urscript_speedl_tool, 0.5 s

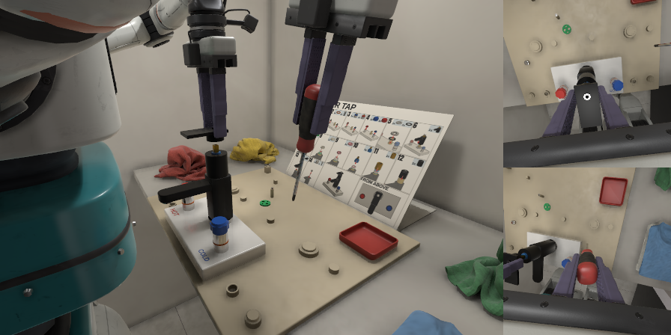R 85 79 389, -11 98 18, 52 21 -83, 29. L -78 122 534, 0 100 0, 53 0 -85, 41. Base. Camera 382, -1 36 93, 100 2 0

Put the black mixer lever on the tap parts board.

speedl(in_tool([0.000, 0.000, 0.000, 0.00, 0.00, 0.00]), a=5) # right
rq_move(254) # right
speedl(in_tool([-0.002, 0.001, -0.009, 0.00, 0.00, 0.00]), a=5) # left
rq_move(252) # left
set_base([0.000, 0.000, 0.000])
